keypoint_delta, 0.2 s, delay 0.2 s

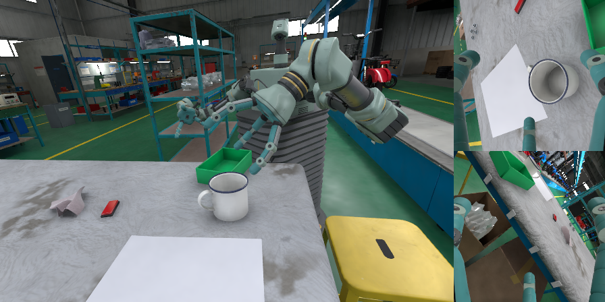R -189 234 939, 22 16 -96, -91 -33 -26, 142, tips 0 -82 147, 71 41 147, -71 41 147. L 5 160 432, -75 64 -14, 13 36 92, 131, tips 0 74 148, 63 -37 149, -63 -36 149. Camera 1169, -3 37 93, 100 8 0

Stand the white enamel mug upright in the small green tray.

R500500500500500500501500500 L485506482507508508495494494t500504498i505497498m495497498
